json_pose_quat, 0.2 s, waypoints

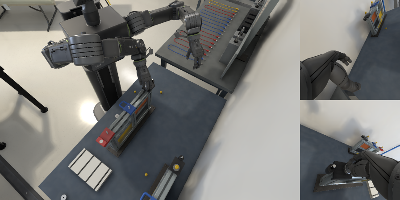R 334 106 273, 1 0 -100, 98 -21 1, 0, tips 23 58 91, 20 66 107, 2 63 109, -8 34 56, -18 33 49. L 396 356 342, 0 0 -100, -98 18 0, 62, tips 13 -2 104, 20 -76 105, 5 -77 105, -8 -33 56, -18 -33 50. Base. Camera 748 -193 965, -40 32 -86, 59 81 2
{"right": {"position": [0.334, 0.106, 0.273], "rotation": [0.002, 0.777, 0.630, 0.003], "gripper": 0.000, "thumb": [0.023, 0.058, 0.091], "index": [0.020, 0.066, 0.107], "middle": [0.002, 0.063, 0.109], "ring": [-0.008, 0.034, 0.056], "little": [-0.018, 0.033, 0.049]}, "left": {"position": [0.396, 0.356, 0.342], "rotation": [0.001, 0.642, -0.767, 0.001], "gripper": 0.062, "thumb": [0.013, -0.002, 0.104], "index": [0.020, -0.076, 0.105], "middle": [0.005, -0.077, 0.105], "ring": [-0.008, -0.033, 0.056], "little": [-0.018, -0.033, 0.050]}, "base": [0.000, 0.000, 0.000]}

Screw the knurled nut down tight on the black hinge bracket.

{"right": {"position": [0.331, 0.105, 0.272], "rotation": [0.001, 0.778, 0.629, 0.001], "gripper": 0.001, "thumb": [0.020, 0.047, 0.096], "index": [0.019, 0.065, 0.106], "middle": [0.002, 0.065, 0.108], "little": [-0.018, 0.034, 0.049]}, "left": {"position": [0.395, 0.356, 0.343], "rotation": [0.001, 0.642, -0.767, 0.000]}}
